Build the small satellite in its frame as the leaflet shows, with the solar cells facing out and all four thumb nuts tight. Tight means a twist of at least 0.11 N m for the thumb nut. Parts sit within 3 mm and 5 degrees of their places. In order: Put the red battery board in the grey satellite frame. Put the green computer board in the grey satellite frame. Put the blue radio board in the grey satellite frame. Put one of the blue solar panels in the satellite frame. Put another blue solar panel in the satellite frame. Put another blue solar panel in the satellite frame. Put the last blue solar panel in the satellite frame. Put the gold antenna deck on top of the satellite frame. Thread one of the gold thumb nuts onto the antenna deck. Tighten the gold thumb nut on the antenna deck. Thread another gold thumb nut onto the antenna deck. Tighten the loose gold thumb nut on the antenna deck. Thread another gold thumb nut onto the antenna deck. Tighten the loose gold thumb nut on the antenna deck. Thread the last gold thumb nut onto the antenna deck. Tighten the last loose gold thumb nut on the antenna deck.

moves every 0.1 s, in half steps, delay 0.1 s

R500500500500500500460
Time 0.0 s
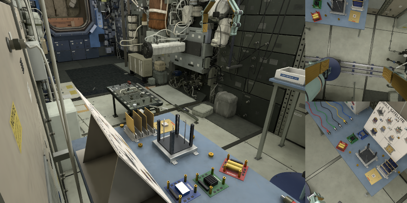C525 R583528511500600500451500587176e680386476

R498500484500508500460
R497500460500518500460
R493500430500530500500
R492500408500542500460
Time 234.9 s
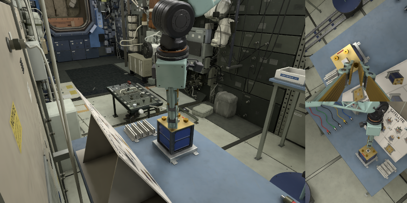C525 R518588401505598517480518404016e610444416

R500502498503538506500
R500502498504568512500
R500502498504580514500
R500502498504580516500
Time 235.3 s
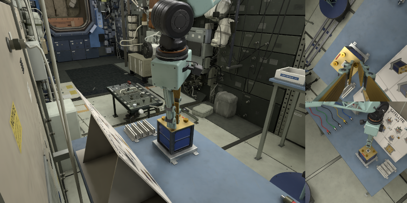C525 R518588401506598518435517426016e609444416

R500502498504580516500
R500502498504580516500
R500502498504582514500
R500502498504582514500
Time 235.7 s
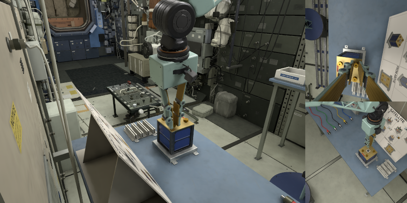C525 R518588401506598518403510478016e610444416

R500500498504580514500
R500500498504580516500
R500500498504580516500
R500500498504580516500
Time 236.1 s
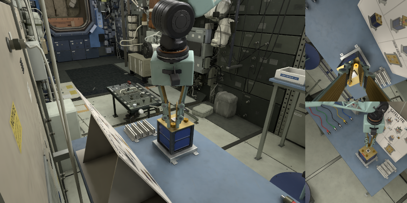C525 R518588401505598518405499530016e610444416

R500502500504582514500
R500500500504580514500
R500500500504580516500
R500500500504580516500
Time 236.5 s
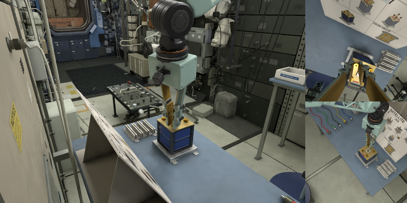C525 R518588401505598518447488584016e609444416

R500500500504580516500
R500500498504580514500
R500500498504580514500
R500500500504580514500
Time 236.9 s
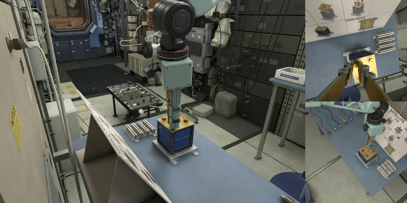C525 R518588401506598517499483598016e609444416

R500500500506578513500
R500500498506578515500
R500500498504580516500
R500500498504580516500
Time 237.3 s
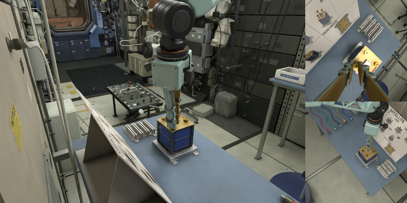C525 R518588401505598518564483575016e610444416

R500500498504580514500
R500500498504580514500
R500502500502580514500
R500502498502580516500
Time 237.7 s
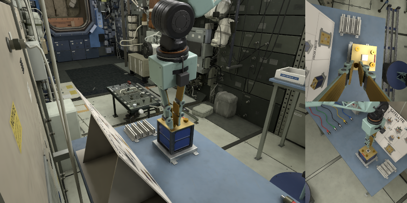C525 R518588401506598517597490523016e609444416

R500502498504580514500
R500500498506578513500
R498500498504578514500
R500500498504580516500
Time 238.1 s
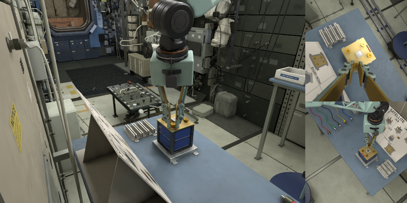C525 R518588401506598518596499471016e609444416

R500500500504580516500
R500500500504580516500
R500500500504576514500
R500500498503548510500
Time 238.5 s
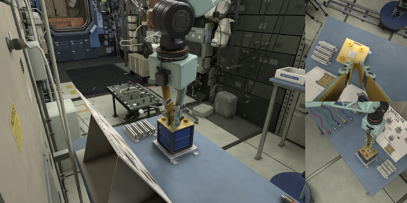C525 R518588401506598517561510422016e609444416

R500500498502518504500
hold
hold
R500500500498498500510
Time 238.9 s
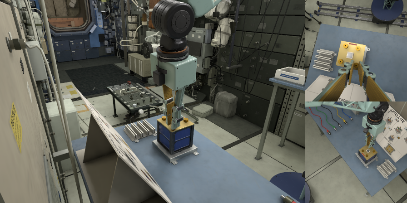C525 R518588401505598518555512417016e609444416

R500500500498498500509
R500500500500500500500
hold
R500500500500496498500
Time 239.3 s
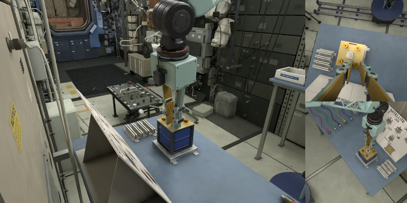C525 R518588401505598518555512417025e610444416

R500500500499468494500
R498500500496438488500
R500498500496422486500
R500500500496420486500
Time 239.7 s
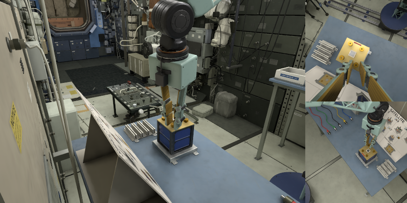C525 R518588401506598518583505445025e609444416

R500500498494420487500
R500500500494420485500
R500500502496420484500
R500500500496420486500
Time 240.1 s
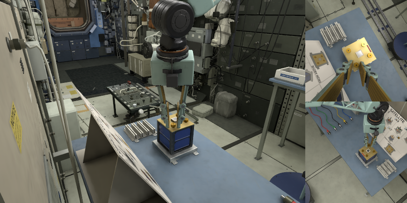C525 R518588401506598518599492511025e609444416

R500500500496420486500
R500498500496420486500
R500500500496422484500
R500500500496422484500
